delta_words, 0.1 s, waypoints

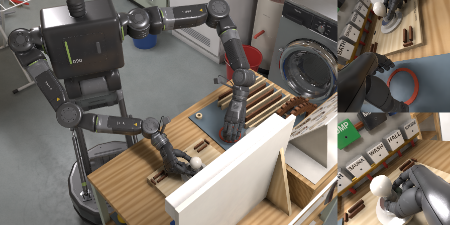R 62 1192 847, 88 45 -15, -17 0 -98, 12, tips 17 29 124, 17 66 125, 7 45 63, -10 43 56, -22 42 50. L 222 1208 1049, 3 100 -2, 38 1 93, 87, tips 15 4 124, 21 -97 126, 4 -99 125, -12 -100 121, -28 -97 106. Base. Camera 2107, -2 72 69, 100 2 0

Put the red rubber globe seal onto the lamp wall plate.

R right 1 down 2 away 1 ccw 1 close 12t499519494i501478493m500500500r500500500l500500500 L left 1 down 17 tipaway 0 close 9t500494501i500503500m500504500r500505500l500499500 B500500500
